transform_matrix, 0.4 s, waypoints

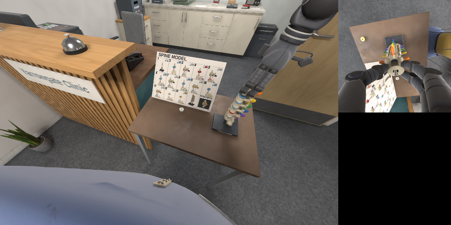R 598 -105 279, 2 12 -99, -99 14 0, 31, tips 0 -27 176, 15 26 178, -15 26 178. Base. Camera 124 28 575, 57 27 -78, 43 -90 0
matrix: -0.138 -0.990 0.018 0.598 -0.983 0.139 0.119 -0.105 -0.120 -0.001 -0.993 0.279; gripper: 0.031; thumb: 0.000 -0.027 0.176; index: 0.015 0.026 0.178; middle: -0.015 0.026 0.178
base: 0.000 0.000 0.000

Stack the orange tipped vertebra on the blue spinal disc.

matrix: -0.138 -0.990 0.018 0.599 -0.983 0.139 0.120 -0.105 -0.121 -0.001 -0.993 0.271; gripper: 0.016; thumb: 0.000 -0.020 0.174; index: 0.015 0.019 0.176; middle: -0.015 0.020 0.177
